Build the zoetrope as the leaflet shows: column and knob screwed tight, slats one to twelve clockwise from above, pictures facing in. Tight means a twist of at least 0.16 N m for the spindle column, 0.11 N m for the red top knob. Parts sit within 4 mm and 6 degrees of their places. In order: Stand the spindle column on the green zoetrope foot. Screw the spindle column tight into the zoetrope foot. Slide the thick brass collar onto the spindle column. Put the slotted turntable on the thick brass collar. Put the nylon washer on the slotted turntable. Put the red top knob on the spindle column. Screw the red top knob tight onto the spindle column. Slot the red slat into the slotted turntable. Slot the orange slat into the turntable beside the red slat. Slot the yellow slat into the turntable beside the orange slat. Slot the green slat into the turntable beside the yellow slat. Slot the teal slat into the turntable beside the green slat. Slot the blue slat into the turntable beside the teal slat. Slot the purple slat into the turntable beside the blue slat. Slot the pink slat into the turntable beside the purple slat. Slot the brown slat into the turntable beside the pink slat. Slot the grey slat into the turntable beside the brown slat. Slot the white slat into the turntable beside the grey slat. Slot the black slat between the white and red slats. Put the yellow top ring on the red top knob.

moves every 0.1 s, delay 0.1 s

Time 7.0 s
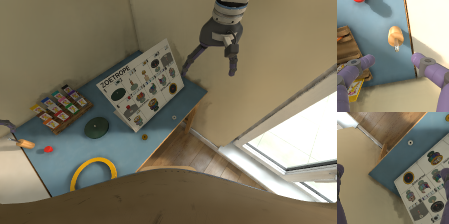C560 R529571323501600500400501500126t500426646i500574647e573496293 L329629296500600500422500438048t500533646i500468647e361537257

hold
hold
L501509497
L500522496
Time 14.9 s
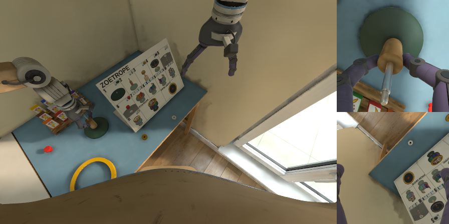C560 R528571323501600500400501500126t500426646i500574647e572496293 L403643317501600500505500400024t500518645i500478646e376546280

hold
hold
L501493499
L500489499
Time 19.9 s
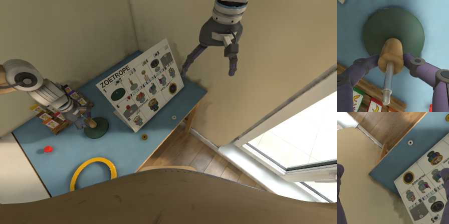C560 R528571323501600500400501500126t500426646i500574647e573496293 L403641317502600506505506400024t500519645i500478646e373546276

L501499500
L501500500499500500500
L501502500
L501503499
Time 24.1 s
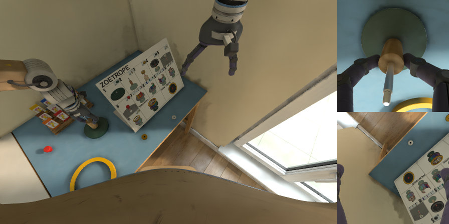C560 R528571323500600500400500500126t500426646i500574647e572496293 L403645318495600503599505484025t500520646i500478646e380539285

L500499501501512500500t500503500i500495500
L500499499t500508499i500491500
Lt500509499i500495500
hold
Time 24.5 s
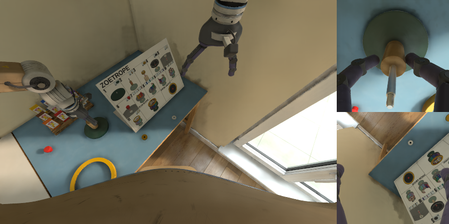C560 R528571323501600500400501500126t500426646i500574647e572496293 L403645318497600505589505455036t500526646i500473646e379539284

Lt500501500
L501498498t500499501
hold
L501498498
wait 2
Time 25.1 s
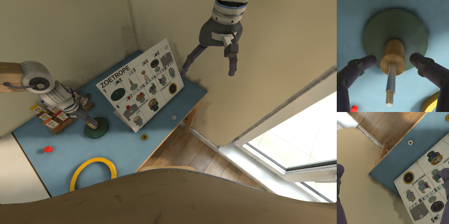C560 R528571323501600500400501500126t500426646i500574647e573496293 L403645318497600505589505456044t500531646i500470646e379539284

hold
L501498499499478500500
L501498499499455500500
L501499499500445500500
L501498500500444499500
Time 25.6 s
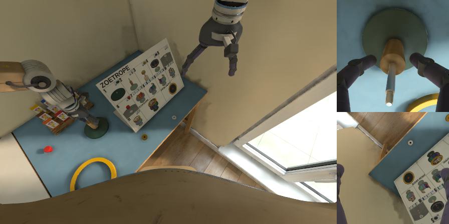C560 R528571323501600500400501500126t500426646i500574647e573496293 L403645317496600503599505485044t500531646i500470646e379540284

L501498499500443499500
L501498498500444500500e502506501
L501499499500444500500
L501498499501444500500
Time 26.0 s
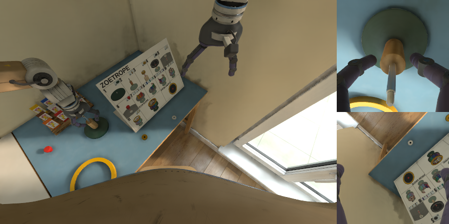C560 R528571323501600500400501500126t500426646i500574647e573496293 L403645317496600499579504562044t500531646i500470646e379543284

L501498499501444499500
L501498499501444499500
L501498499501443500500
L500498499501444500500
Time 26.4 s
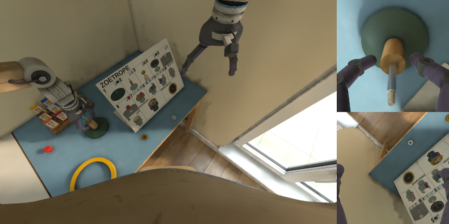C560 R528571323501600500400501500126t500426646i500574647e573496293 L404645318499600498509502600044t500531646i500470646e378546282

L501499499501445500500e500504499
L501499499500444500500
L501499499501444500500
L500499498501445501500
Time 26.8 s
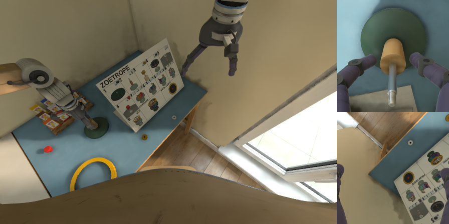C560 R528571323501600500400501500126t500426646i500574647e573496293 L404645318500600498433501574044t500531646i500470646e377548280

L501499498501444501500
L501498499500444500500
L501498500500444500500
L500498499500445500500
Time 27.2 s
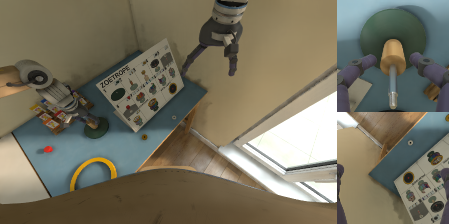C560 R528571323501600500400501500126t500426646i500574647e573496293 L404645318500600499400500502044t500531646i500470646e376552279

L501498498500445500500e501503500
L501498498500445500500
L501498499500445500500e502501502
L501499499500444500500
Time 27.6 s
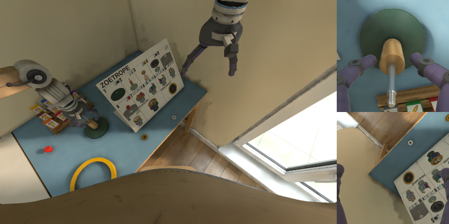C560 R528571323501600500400501500126t500426646i500574647e573496293 L403645318501600500429500430044t500531646i500470646e376553278

L501498500500445500500e502502501
L501498499500444500500t500494500i500504501
L501498499500444501500e502500502
L501499498500447501500t500494500i500505500
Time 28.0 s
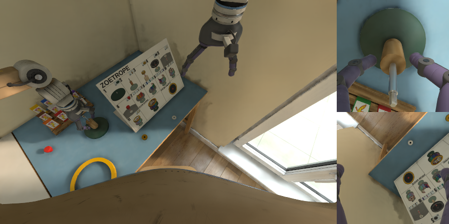C560 R528571323501600500400501500126t500426646i500574647e573496293 L403645318501600500502500400042t500529646i500471646e376555277

L501498499500466500500t500494500i500506500
Lt500494500i500506500
Lt500497500i500506500
Lt500493498i500509497
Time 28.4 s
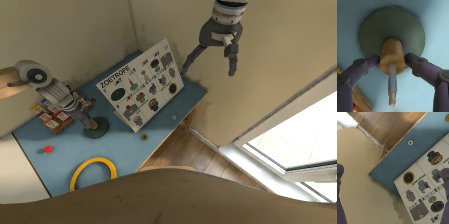C560 R528571323501600500400501500126t500426646i500574647e573496293 L403645318500600500551500414029t500522647i500477647e376555277

Lt500480491i500528487
Lt500468483i500543474
Lt500465480i500546470
L501498500t500466481i500546470
hold
Li500546471
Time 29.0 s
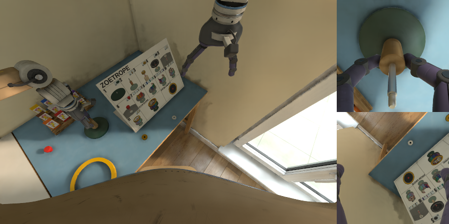C560 R528571323501600500400501500126t500426646i500574647e573496293 L403646318500600500550500414024t500520645i500479646e376555278

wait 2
L501497501501522500500
L501497501501544500500
L501498500500554500500
L501498500500555500500
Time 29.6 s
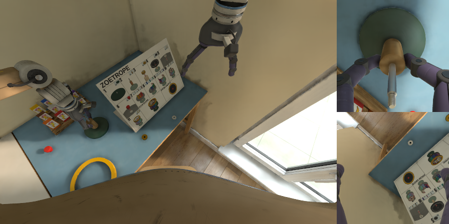C560 R528571323501600500400501500126t500426646i500574647e573496293 L403646318501600500513500401024t500520645i500479646e376554278

L501497500500556500500
L502497500501555500500e501493504
L502497500501555500500
L502497500500556500500
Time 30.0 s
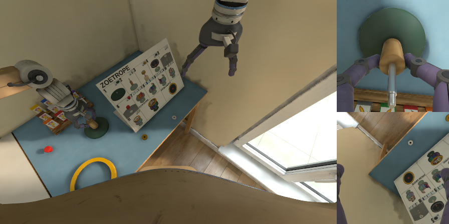C560 R528571323501600500400501500126t500426646i500574647e573496293 L403646318500600500445500416024t500520645i500479646e376552279

L502497500500555500500
L501497499500556500500
L501497499500555500500e503492506
L501497499500556500500
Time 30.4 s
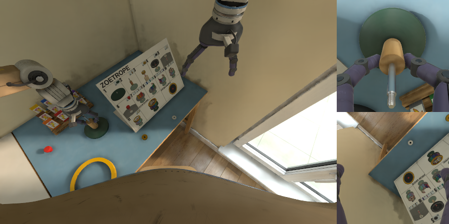C560 R528571323501600500400501500126t500426646i500574647e573496293 L403645318500600500402500481024t500520645i500479646e377550279

L501497499500555500500
L501498499500554500500
L501498498501555501500
L500498498501554501500e503492505
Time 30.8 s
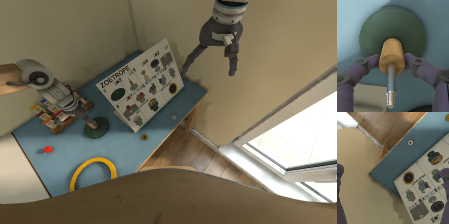C560 R528571323501600500400501500126t500426646i500574647e573496293 L403646318500600499419501558024t500520645i500479646e377547281

L500498498500555500500
L500498499500555500500
L500498499500555500500
L500498499500554501500
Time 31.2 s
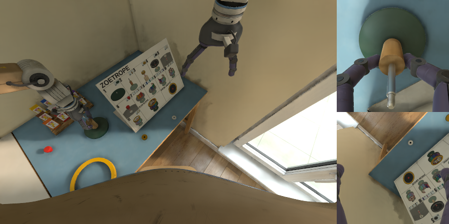C560 R528571323501600500400501500126t500426646i500574647e573496293 L403646318500600500485500599024t500520645i500479646e377544282

L500498499500555501500
L500498499501555500500e504490505
L500498499501555500500
L499498499500555500500e502498502
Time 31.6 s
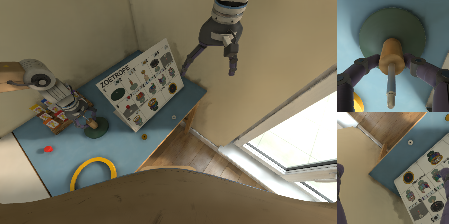C560 R528571323501600500400501500126t500426646i500574647e572496293 L404646318500600500561500579024t500520645i500479646e379541284

L499498499500555501500
L499498499500556500500t500474488i500538480e501502501
L499498500500555500500t500491497i500514496
L499498500501550500500t500501500i500499500
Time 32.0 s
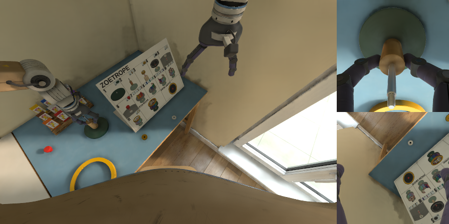C560 R528571323501600500400501500126t500426646i500574647e572496293 L403646318500600500599500511025t500520645i500479646e379540284

L500498500501532500500t500502500i500497500
L501498500500513500500t500503500i500495500
Lt500507500i500491500
Lt500508499i500494500
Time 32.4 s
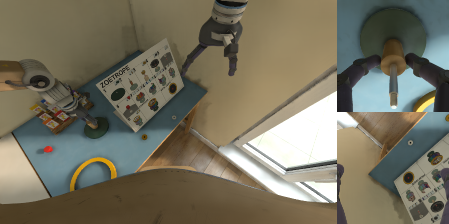C560 R528571323501600500400501500126t500426646i500574647e572496293 L403646318500600500593500463032t500524646i500476646e380539285

Lt500505500
L501498499501493500500t500501500
L501498498500473500500
L501499498500454500500
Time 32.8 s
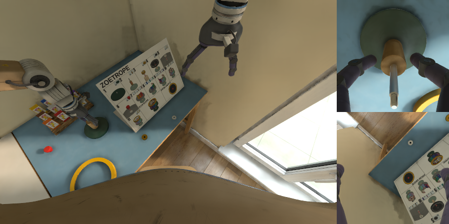C560 R528571323501600500400501500126t500426646i500574647e573496293 L403645318500600501594500467044t500531646i500470646e379539285

L501499499500445500500
L501498499500444500500
L501498499500444500500
L501498498500444501500
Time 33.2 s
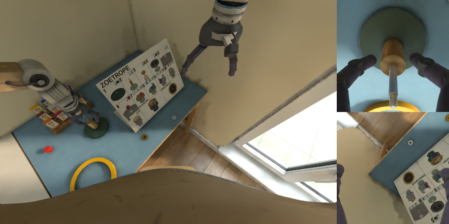C560 R528571323501600500400501500126t500426646i500574647e573496293 L403645318500600500593500537044t500531646i500470646e378542283

L500498498500445501500
L501498499500445500500
L501499499500444500500
L501499499500444500500e501505500
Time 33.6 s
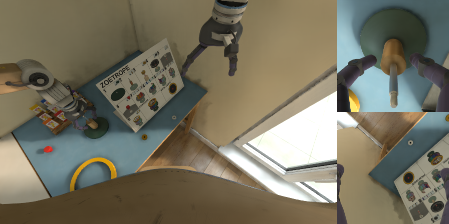C560 R528571323501600500400501500126t500426646i500574647e573496293 L403645318500600500538500593044t500531646i500470646e377546281

L501498499500445500500
L501498499500445500500
L501499498500444500500
L501499498500445500500
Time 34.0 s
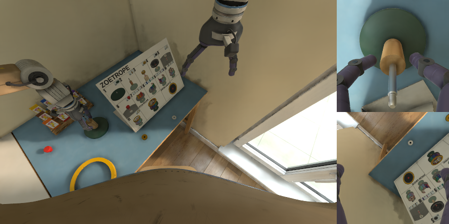C560 R528571323501600500400501500126t500426646i500574647e573496293 L403645318500600500458500591044t500531646i500470646e377548280

L501498499500444500500
L500498499500444500500
L500499499500445500500e502504501
L501499499500444500500
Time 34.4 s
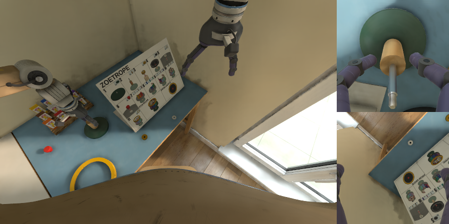C560 R528571323501600500400501500126t500426646i500574647e573496293 L403645318500600500406500533044t500531646i500470646e376551279

L502498499500445500500
L501498498500444500500
L500498499500444500500
L501498500500444500500
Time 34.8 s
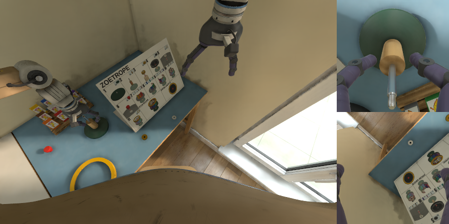C560 R528571323501600500400501500126t500426646i500574647e573496293 L403646318500600500411500454044t500531646i500470646e376553278

L502498499500444500500e503502502
L501499499500444500500e502498503
L501498499500444500500
L500499499500444500500t500496500i500505500
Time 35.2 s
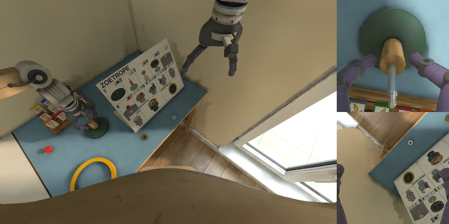C560 R528571323501600500400501500126t500426646i500574647e573496293 L403646318501600500472500404044t500531646i500470646e376554278

L500498500500444500500
L501498499500451500500t500496500
L502498499500471501500t500496500i500504500
Lt500496500i500504500
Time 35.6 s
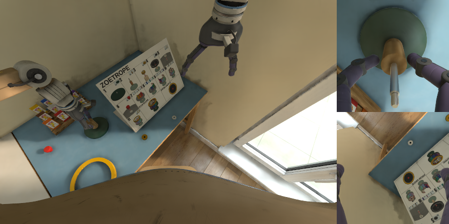C560 R528571323501600500400501500126t500426646i500574647e573496293 L403646318501600500547500412036t500527646i500475646e377556277

L501498499501499500500t500496500i500504500
Lt500501500i500504500
Lt500499500i500502500
L501499499500507500500t500485495i500521492
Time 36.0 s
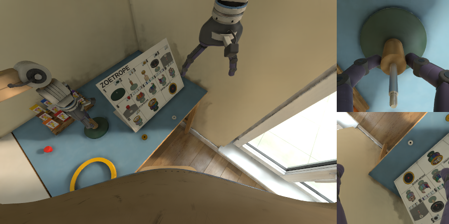C560 R528571323501600500400501500126t500426646i500574647e573496293 L403646318500600501555501417030t500524646i500478647e376557277

L501499499500527500500t500471487i500537480
L501498499500546500500t500466482i500545471e502494505
L501498499500554500500
L501498499500556500500t500467483i500545471
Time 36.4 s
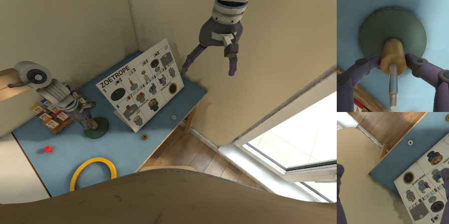C560 R528571323501600500400501500126t500426646i500574647e573496293 L403646318501600500523500403025t500521645i500480646e376556277

L501497499500555500500
L500497499500555501500
L500497499500556501500e501492504
L500497499500556500500
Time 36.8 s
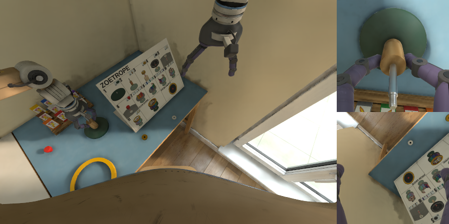C560 R528571323501600500400501500126t500426646i500574647e573496293 L403646318501600500446500416024t500521645i500480646e376554278

L500497499500555500500
L500498499500554501500
L500497499500556501500e503492506
L500497499500555500500
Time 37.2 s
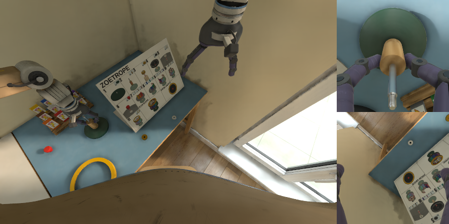C560 R528571323501600500400501500126t500426646i500574647e573496293 L403646318500600500402500482024t500521645i500480646e376551279

L500498499500555500500
L500498499500556501500
L500497499500556501500
L500497499500555500500
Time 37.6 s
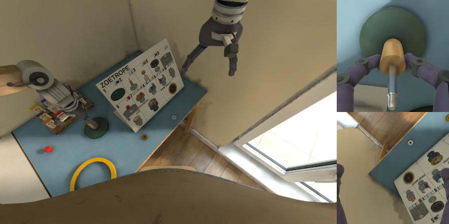C560 R528571323501600500400501500126t500426646i500574647e573496293 L403646318500600499419501559024t500521645i500480646e377548280

L500498499501556500500e502491504
L500497499501556500500
L500497499501555501500
L500498499500555501500
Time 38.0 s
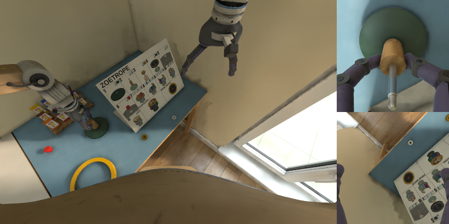C560 R528571323501600500400501500126t500426646i500574647e573496293 L403646318500600500487500599024t500521645i500480646e377545282

L500497499500555501500
L500497499500556500500
L500497499501556500500e504492506
L500497499501555500500
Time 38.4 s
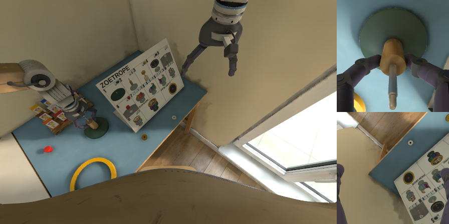C560 R528571323501600500400501500126t500426646i500574647e573496293 L403646317500600500562500578024t500521645i500480646e378543283

L500498499500555500500e503497503
L500498499500555500500t500478491i500532484
L500497499500555500500t500495499i500509498
L501497499500549500500t500501500i500499500
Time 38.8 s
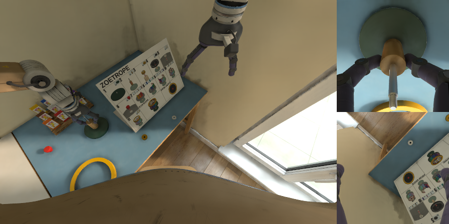C560 R528571323501600500400501500126t500426646i500574647e573496293 L403646317500600500600500509025t500521645i500480646e379541284

L501498499500529500500t500503500i500496500
Lt500506500i500493500
Lt500507500i500492500
Lt500505500
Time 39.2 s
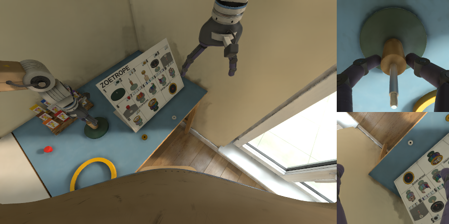C560 R528571323501600500400501500126t500426646i500574647e573496293 L403646318500600500593500464033t500526646i500476646e380539285

Lt500502500i500497500
L501498499501488500500
L501498499501467500500
L501498498500451500500
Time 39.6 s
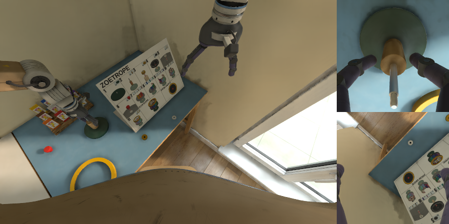C560 R528571323501600500400501500126t500426646i500574647e573496293 L403646318500600501596500470044t500531646i500470646e380539285

L501498499500445500500
L501499499500445500500
L501498499500444500500
L501498499500445500500
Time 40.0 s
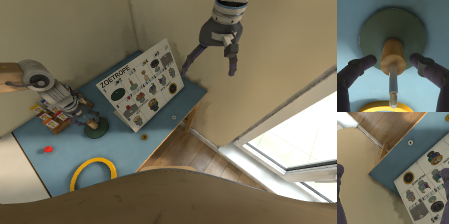C560 R528571323501600500400501500126t500426646i500574647e573496293 L403646317500600501590500544044t500531646i500470646e378542283

L501498499500444500500
L501499499500445500500e501505500
L501499499500444500500
L501498499500446500500
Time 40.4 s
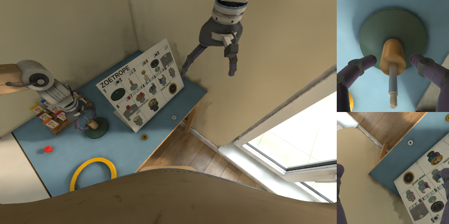C560 R528571323501600500400501500126t500426646i500574647e573496293 L403646318500600500530500595044t500531646i500470646e377545281

L501498499500445500500
L501498499500444500500
L501499499500444500500
L501499498500445500500
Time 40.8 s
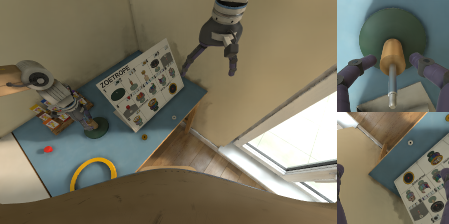C560 R528571323501600500400501500126t500426646i500574647e573496293 L403646318500600500452500588044t500531646i500470646e377548280

L501498499500446500500e502504501
L501498499500446500500
L501498499500445500500
L501499499500444500500
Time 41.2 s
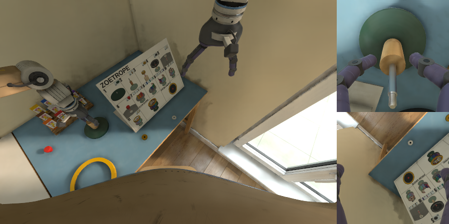C560 R528571323501600500400501500126t500426646i500574647e573496293 L403646318500600500404500527044t500531646i500470646e376550279

L501498499500444500500
L501498499500444500500
L501498498500445500500
L501499498500446500500e501505499
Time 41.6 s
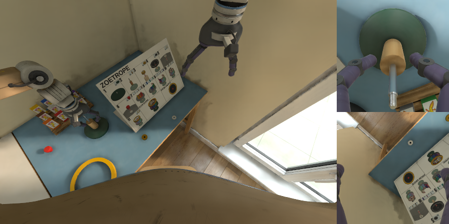C560 R528571323501600500400501500126t500426646i500574647e573496293 L403646318500600500415500448044t500531646i500470646e376554278

L500498499500444500500
L500498499500445500500e501500501
L501498499500445500500
L501498499501445500500t500496500i500504500e501501501
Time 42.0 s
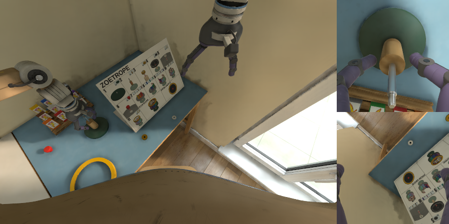C560 R528571323501600500400501500126t500426646i500574647e573496293 L403646318500600500478500402044t500531646i500470646e376555277

L501498499500445500500
L501498500500458500500t500496500i500504500
L501499499500479500500t500496500i500504500
Lt500496500i500504500
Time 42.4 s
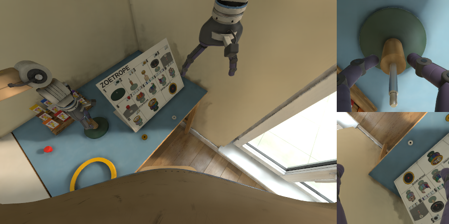C560 R528571323501600500400501500126t500426646i500574647e573496293 L403646318500600500550500413036t500527646i500474646e377556277

Lt500496500i500504500
Lt500496500i500504500
L501498499500501500500t500501500i500499500
L501498499500518500500t500490497i500515495
